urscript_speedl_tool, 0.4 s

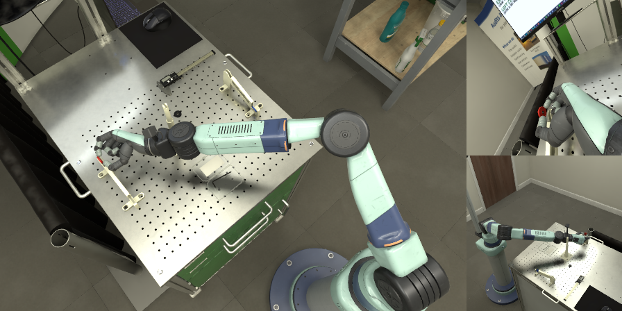R -344 821 352, -75 31 -59, -62 0 79, 9, tips 17 29 107, 18 63 108, 7 44 68, -10 41 60, -21 40 54. Camera 914, 0 91 41, 100 -1 0

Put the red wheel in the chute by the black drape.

speedl(in_tool([-0.014, 0.009, 0.007, 0.00, 0.02, 0.01]), a=5)
rq_move(240)
set_thumb([0.000, 0.000, 0.000])
set_index([0.000, 0.000, 0.000])
set_middle([0.000, 0.000, 0.000])
set_ring([0.000, 0.000, 0.000])
set_little([0.000, 0.000, 0.000])
